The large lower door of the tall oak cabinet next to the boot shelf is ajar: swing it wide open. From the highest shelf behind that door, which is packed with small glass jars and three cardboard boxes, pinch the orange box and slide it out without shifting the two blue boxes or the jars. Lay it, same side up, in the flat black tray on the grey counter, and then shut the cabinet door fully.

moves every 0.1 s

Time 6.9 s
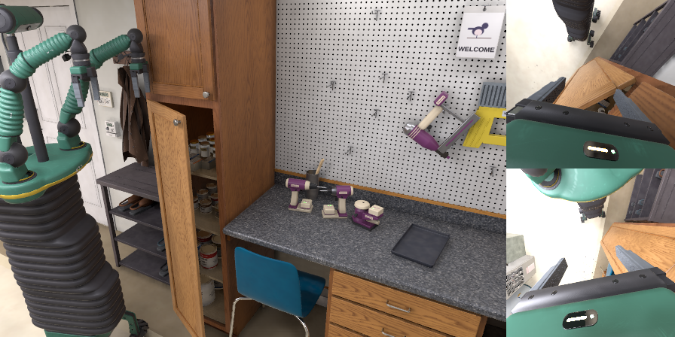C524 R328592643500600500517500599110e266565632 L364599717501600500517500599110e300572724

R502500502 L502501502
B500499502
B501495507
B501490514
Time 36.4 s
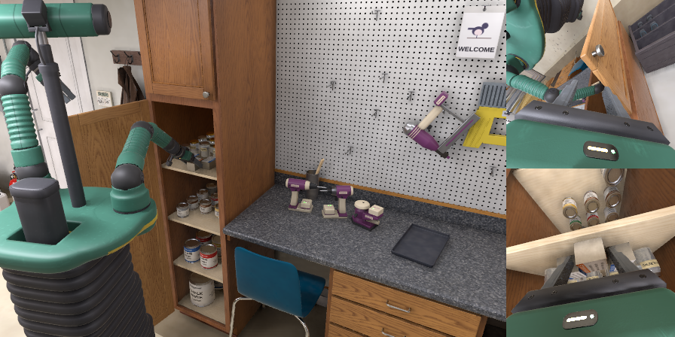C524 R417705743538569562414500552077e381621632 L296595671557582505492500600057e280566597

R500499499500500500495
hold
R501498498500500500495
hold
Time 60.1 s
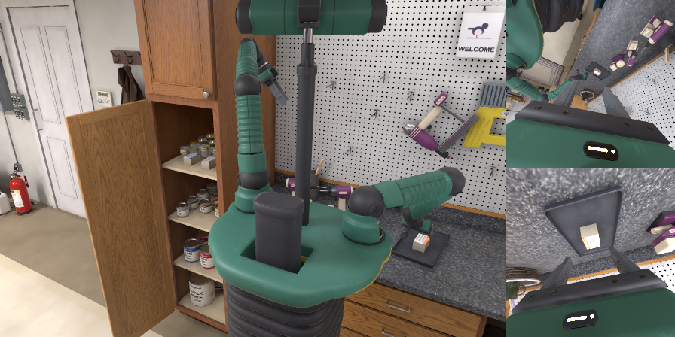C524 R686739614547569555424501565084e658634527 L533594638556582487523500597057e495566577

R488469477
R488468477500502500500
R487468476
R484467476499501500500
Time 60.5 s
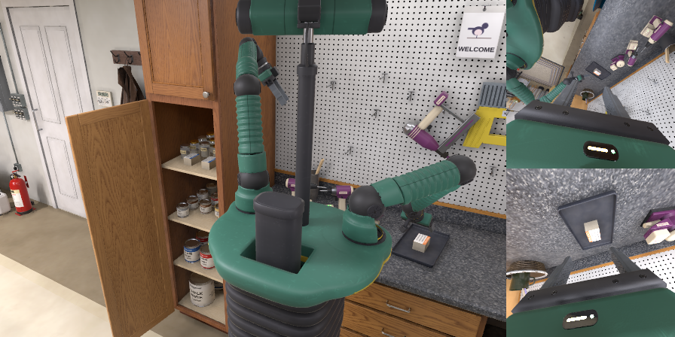C524 R680725603548569554425500566084e658620518 L533594638556582487523500597057e495566577

R483467475499501501500
R482467476e486458477
R484468477500502500500e483459478
R486471479
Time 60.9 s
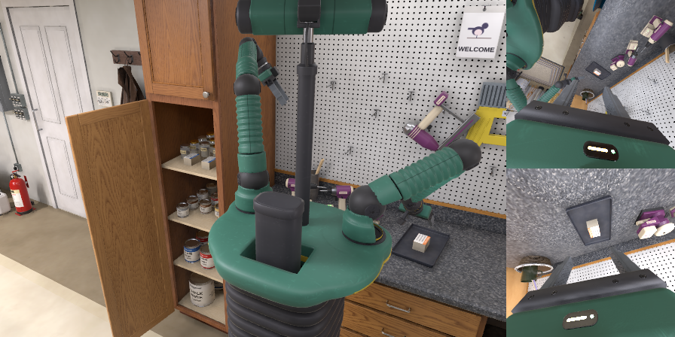C524 R673710592549569553426500567084e652604510 L533594638556582487523500597057e495566577

R488475480
R491480482499501501500
R492484484
R494487488500501500500
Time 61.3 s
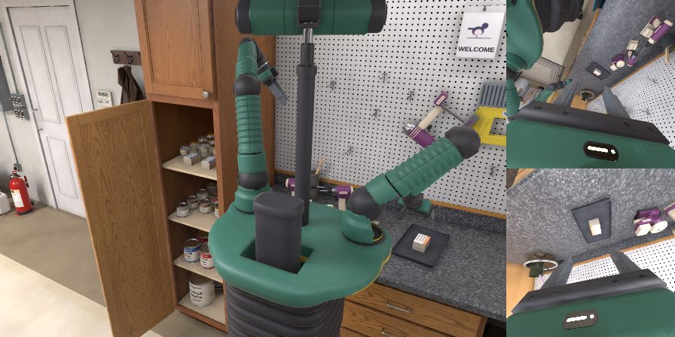C524 R667700584549570552427500568084e645593503 L533594638556582487523500597057e495566577

R496491491
R497495494
R498498497
hold
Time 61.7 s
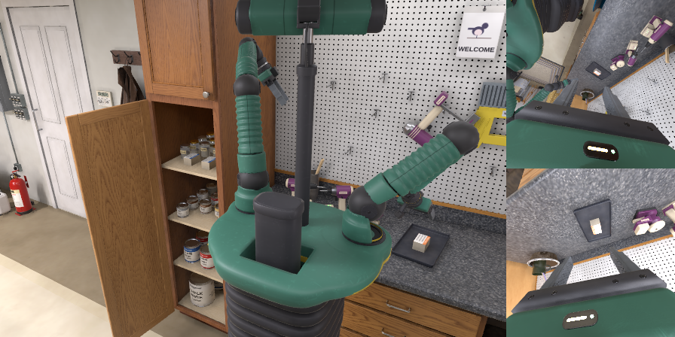C524 R665697580550569552427501569084e642589500 L533594638556582487523500597057e495566577

R501501501
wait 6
R501501502
hold
hold
hold
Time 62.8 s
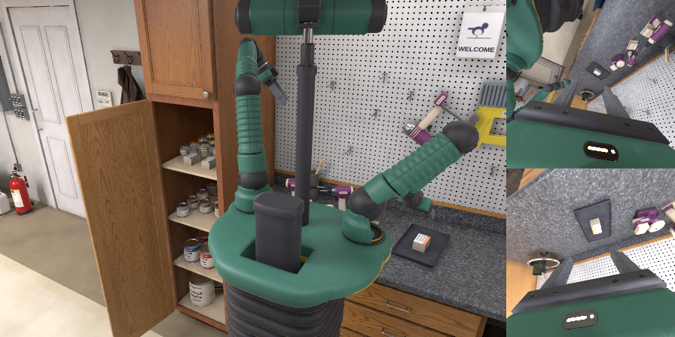C524 R665696580550569552427501569084e642588500 L533594638556582487523500597057e495566577

B499502500
B495508501
B490516503
B485524504
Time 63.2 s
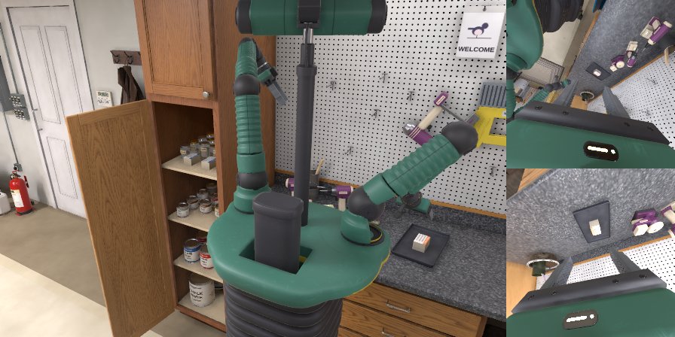C524 R663697580549570552427500568084e637588500 L531594638556582487522500597057e491566576

B480532504
B475538505
B472544507
B468548508
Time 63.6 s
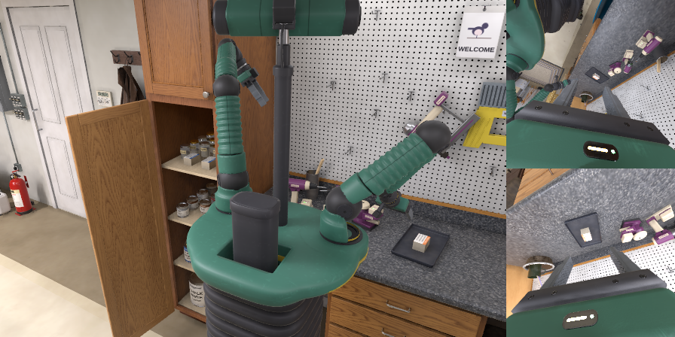C524 R642697583548570553426500567084e618587500 L508595639556582488520500598057e470566573

B465552508
R497497496 B463554508
B462556508
B462557508
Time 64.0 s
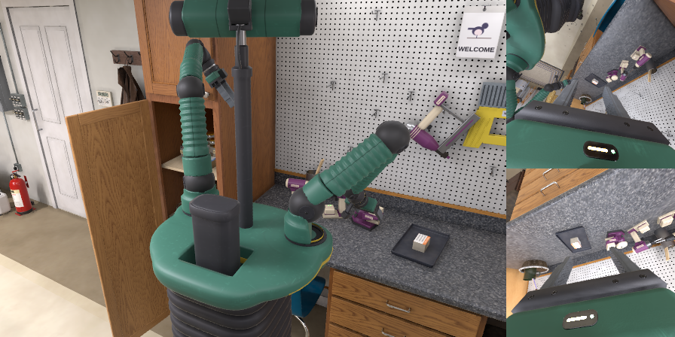C524 R611697583547569554424500565084e590587500 L476594636557582490518500598057e441566569

B463557508
B464554508
B466551508
B470547507
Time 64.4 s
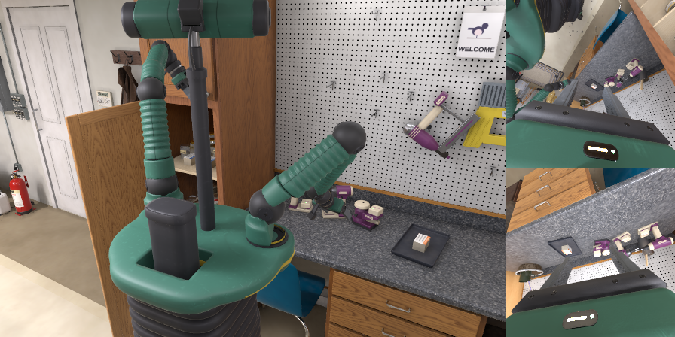C524 R580697584546569555423501563084e561588500 L443595633557582491516500599057e411566565

B473542506
B477535506
B481529505
B486522503
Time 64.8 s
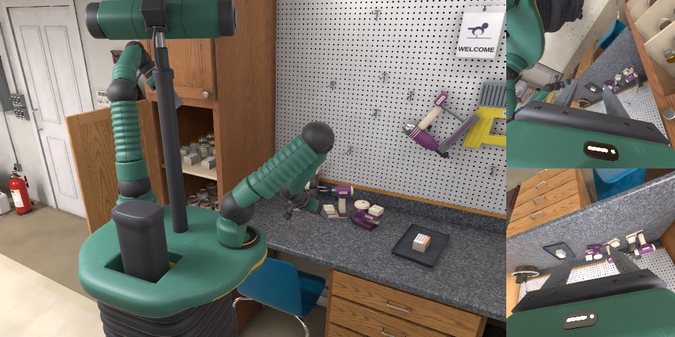C524 R559696584545569556422501562084e543588499 L421595630558581492514500599057e391566562

B491514502
B496506501
B500505501
B501512502
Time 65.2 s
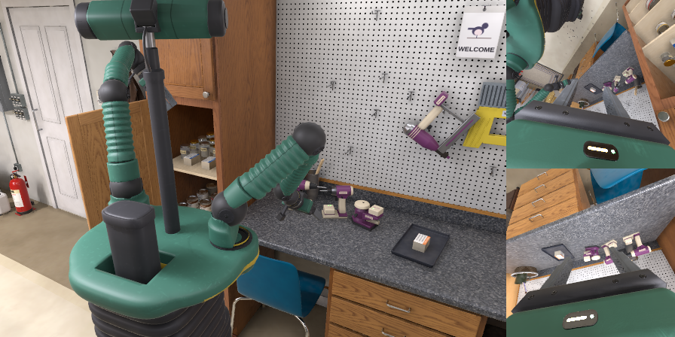C524 R554697584545569556421501562084e538588499 L417594630557582492513500599057e386565561

B501522503
B502531504
B502540506
B502548507
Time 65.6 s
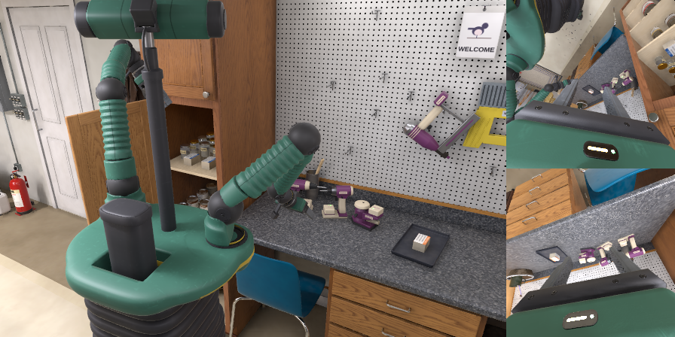C524 R545698590543570557420500561084e526587508 L408594634556582493512500599057e373566568

B502554508
B502559509
B502563510
B503565511
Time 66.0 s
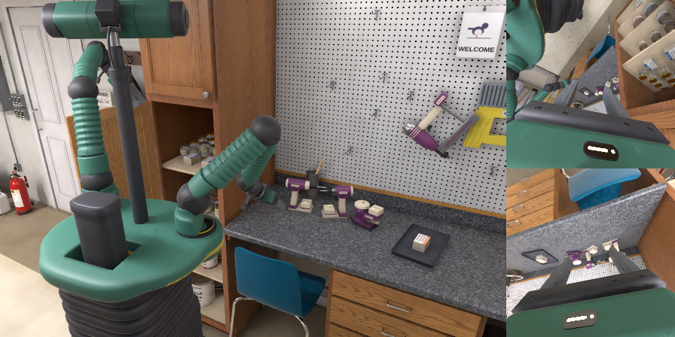C524 R516697607542569558419501558084e503587522 L377595647558582495509500600057e348566578

B503566511
B503567510
B502567510
B502564510
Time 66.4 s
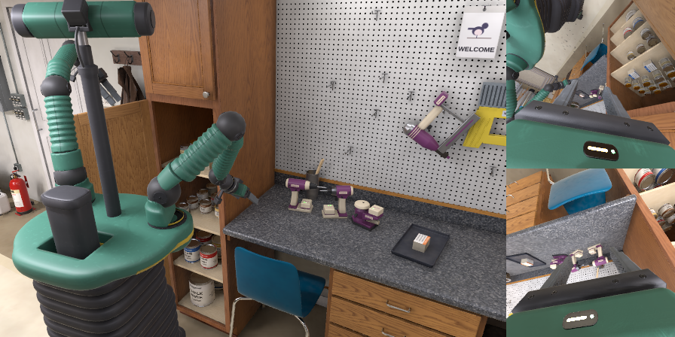C524 R488697622540569559417500556084e476587537 L348594658557582497506500600057e320566588

B502560510
B502554509
B502548507
B502540506
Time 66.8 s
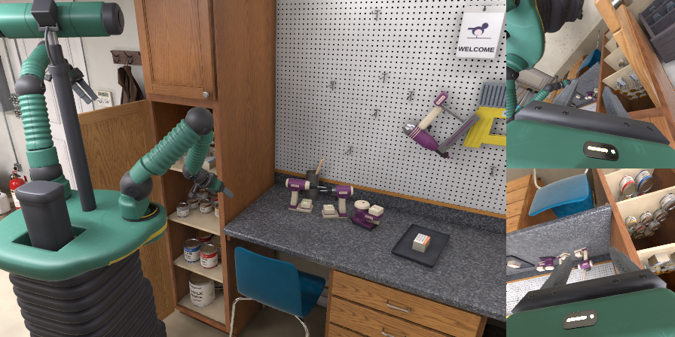C524 R464697634539569560416501554084e454588549 L322595667558581498504500600057e296566596

B502532505
B501523504
B501513502
hold
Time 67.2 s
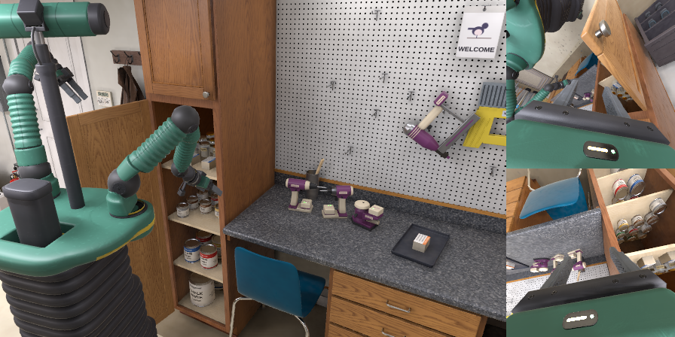C524 R450697641539569561415501553084e444588554 L308595671558581499502500600057e286565599

hold
hold
hold
hold
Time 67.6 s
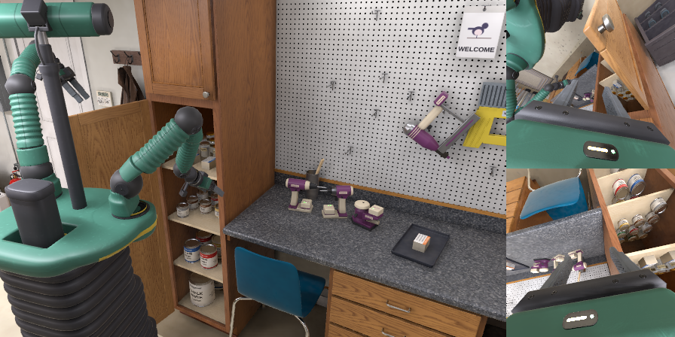C524 R453697640538569561415500553084e444588554 L312594670557582499503500600057e286565599

hold
hold
hold
hold
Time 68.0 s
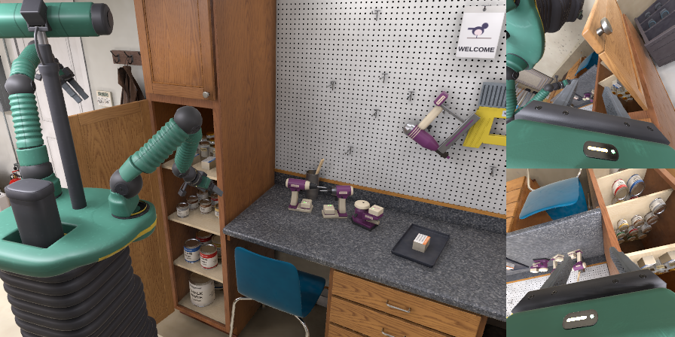C524 R451697640538569561415501553084e444588555 L310595671558582499502500600057e286566599

hold
L497499502500500500497
L492499507500500499500
L485500514500501498490
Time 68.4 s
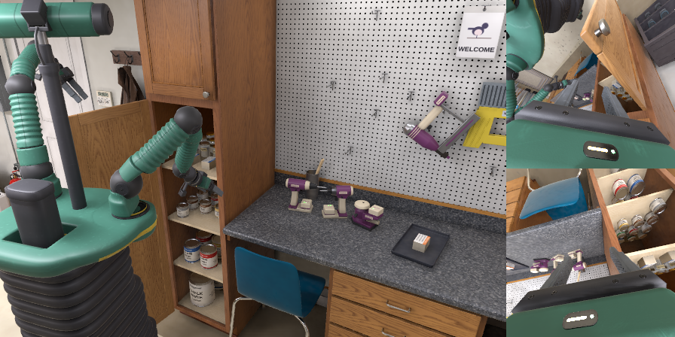C524 R452697640538569561415500553084e444588555 L309594672558581499502500600054e285566602

L479501519500501497477
L474504524500501496500
L472507525500501496486
L474509522500501496500
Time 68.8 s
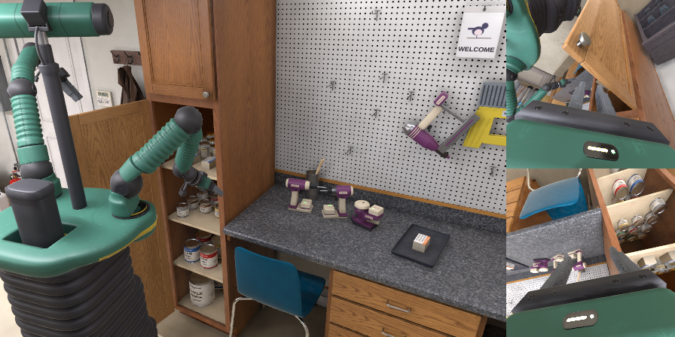C524 R452697640538569561415501553084e444588554 L299596682562579497504500600017e278573614

L479511517500501496489e478520523
L485513512500501495500e480516514
L490514508501501496495
L496517503500501497500
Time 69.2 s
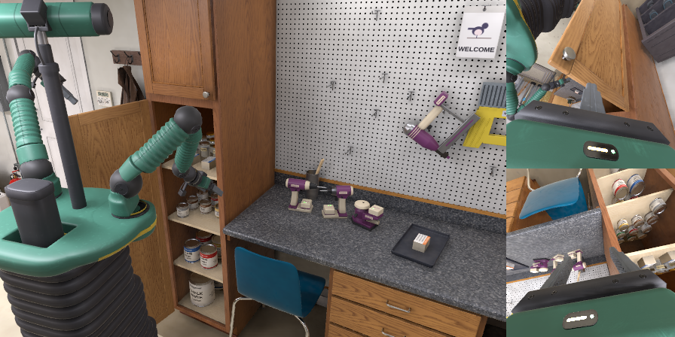C524 R451697640538569561415501553084e444587554 L293601688566575496506500600000e270579622

L500519499
L505523496
L508527493
L510527490
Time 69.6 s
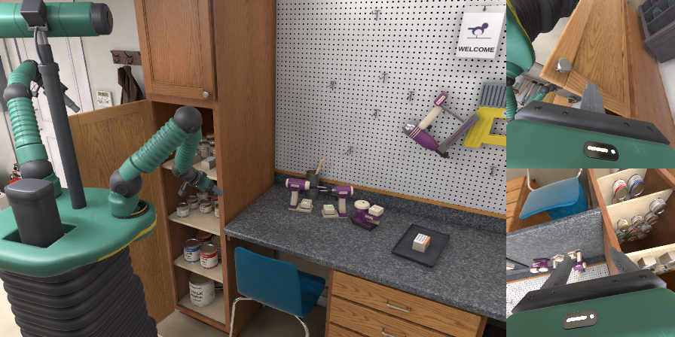C524 R451697640538569561415501553084e444587555 L293611689568574495507501600000e271576617

L509523490
L507515492
L504508494
L502503497
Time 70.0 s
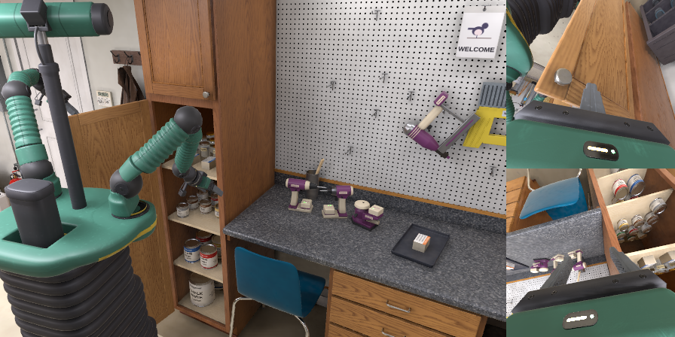C524 R452697640538569561415501553084e444587555 L297620685567574495506500600000e273573613

hold
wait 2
L500498498
hold
L499498498
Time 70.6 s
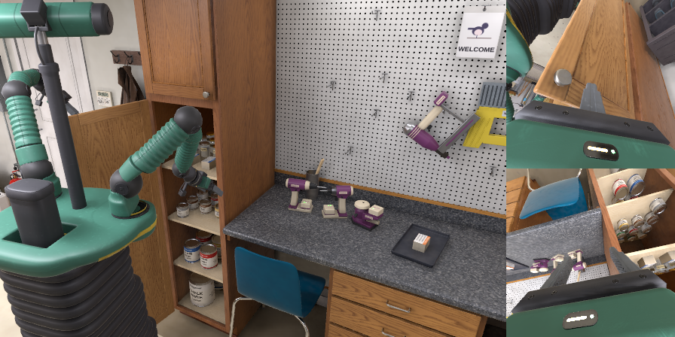C524 R452697640538569561415501553084e444587555 L297621685567574495506500600000e273573613

L498498499
L498498499
hold
hold
hold
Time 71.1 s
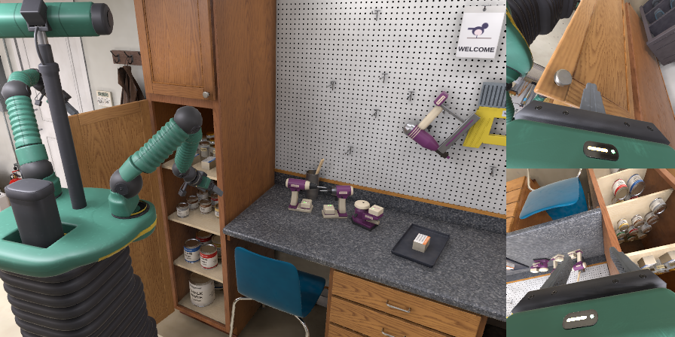C524 R452697640538569561415501553084e444588555 L297621685567574495506500600000e273573613

L502499497
L504499495
L505499494501499499500
L506498493
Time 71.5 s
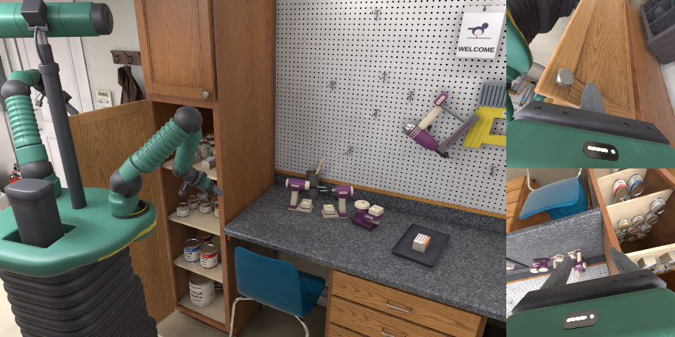C524 R452697640538569561415501553084e444587555 L298621684568574496506500600000e274572611

L507498491500499500500
L509498490500498500500
L511498489
L512498488500498499500
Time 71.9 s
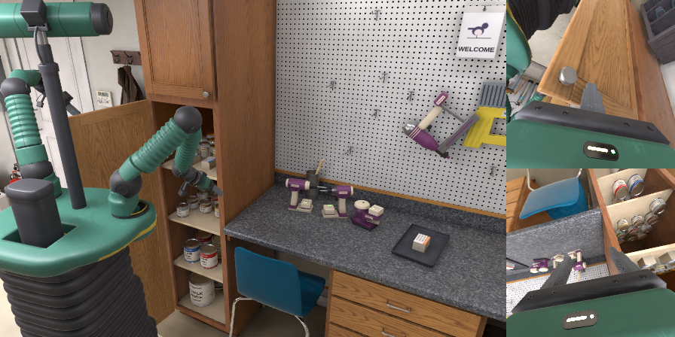C524 R451697640538569561415501553084e444587555 L302621681568573498503500600000e277569606

L514498487500498499500
L515498486500498499500
L515498486500498499500
L515498487500497499500
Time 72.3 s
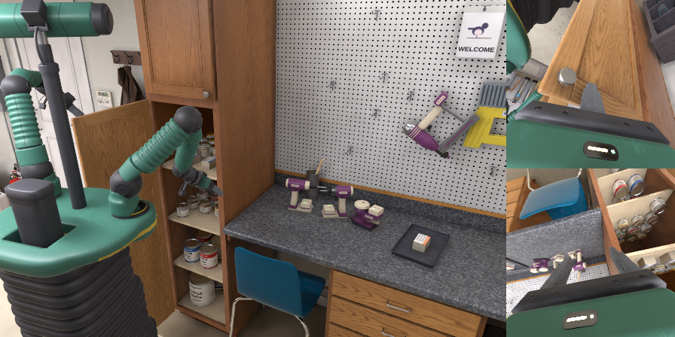C524 R452697640538569561415501553084e444587555 L309621675569572501499500600000e281566600

L517498487500496499500
L520498486500496499500
L523498485500496499500
L525497485499496499500
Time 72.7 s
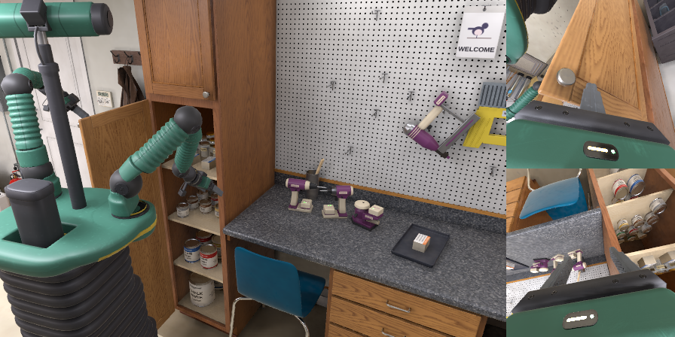C524 R452697640538569561415501553084e444587555 L317621670570571505493500600000e288564592

L527497487499496498500
L528498488500496498500
L528499488500495498500
L529500488501495498500
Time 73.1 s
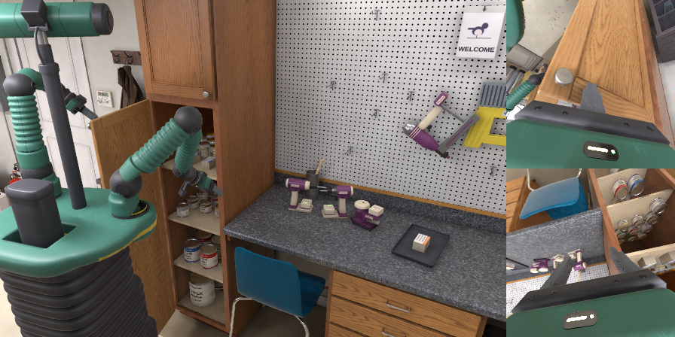C524 R452697640538569561415501553084e444588555 L329620665571569510486500599000e295563583

L531500490501495498500
L532499491500495498500
L532499493500495498500
L532499493500495498500
